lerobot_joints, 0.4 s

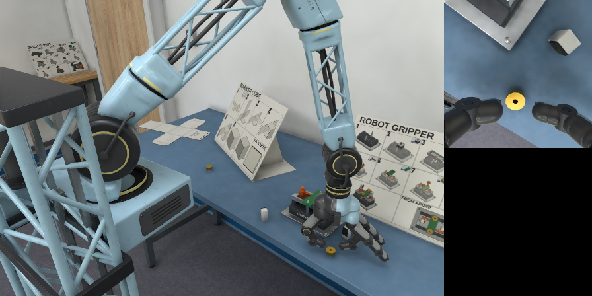R joints 37 45 -5 123 15 13 9, 454 -344 28, 0 0 -100, 44 -90 0, 32, tips 0 -29 158, 30 124 157, 0 26 160, -30 125 157. Torso joints 580. Base. Camera -289 -628 717, 67 60 -44, 64 -77 -6
{"j1.pos": 36.9, "j2.pos": 44.7, "j3.pos": -4.9, "j4.pos": 122.9, "j5.pos": 15.1, "j6.pos": 13.1, "j7.pos": 8.8, "grip.pos": 21, "thumb_x.pos": 0.0, "thumb_y.pos": -29.0, "thumb_z.pos": 158.0, "index_x.pos": 30.3, "index_y.pos": 124.3, "index_z.pos": 157.2, "middle_x.pos": 0.0, "middle_y.pos": 26.2, "middle_z.pos": 160.4, "ring_x.pos": -30.3, "ring_y.pos": 124.8, "ring_z.pos": 156.7, "t1.pos": 580.2, "forward.pos": 0.0, "left.pos": 0.0, "turn_left.pos": 0.0}

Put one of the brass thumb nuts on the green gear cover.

{"j1.pos": 37.3, "j2.pos": 46.1, "j3.pos": -4.4, "j4.pos": 122.6, "j5.pos": 15.3, "j6.pos": 11.9, "j7.pos": 8.6, "grip.pos": 21, "thumb_x.pos": 0.0, "thumb_y.pos": -28.9, "thumb_z.pos": 158.1, "index_x.pos": 30.3, "index_y.pos": 124.0, "index_z.pos": 158.0, "middle_x.pos": 0.0, "middle_y.pos": 26.3, "middle_z.pos": 160.3, "ring_x.pos": -30.3, "ring_y.pos": 124.1, "ring_z.pos": 157.4, "t1.pos": 580.2, "forward.pos": 0.0, "left.pos": 0.0, "turn_left.pos": 0.0}
